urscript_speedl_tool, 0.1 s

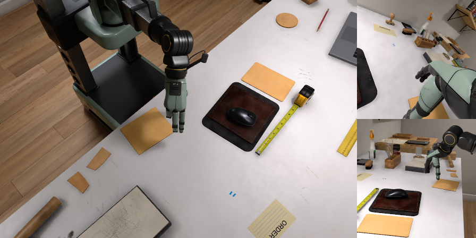R -2 765 483, 0 100 0, -8 0 -100, 88, tips 15 -4 124, 24 99 126, 6 98 125, -10 40 66. Camera 844, -1 85 52, 100 1 0

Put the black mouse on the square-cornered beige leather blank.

speedl(in_tool([0.267, -0.092, 0.011, 0.00, -0.01, 0.47]), a=5)
rq_move(21)
set_thumb([0.000, 0.000, 0.000])
set_index([0.000, 0.000, 0.000])
set_middle([0.000, 0.000, 0.000])
set_ring([0.000, 0.000, 0.000])
